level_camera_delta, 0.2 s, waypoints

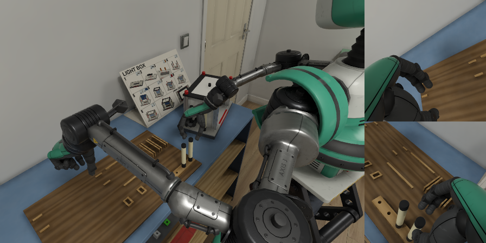R 30 520 595, -9 94 -33, -97 0 26, 32, tips 15 24 124, 24 71 125, 6 71 125, -10 40 66, -21 39 60. L -257 423 363, 0 100 1, 87 1 -50, 32, tips 15 -23 125, 24 -70 125, 7 -71 125, -10 -40 66, -21 -39 59. Base. Camera 1554, 0 60 80, 100 1 0

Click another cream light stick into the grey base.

R500507499500500500501t500499500i500499499m500500500r500500500l500500499 L500500500500500500501t500500500i500500500m500500500r500500500l500500500 B500500500
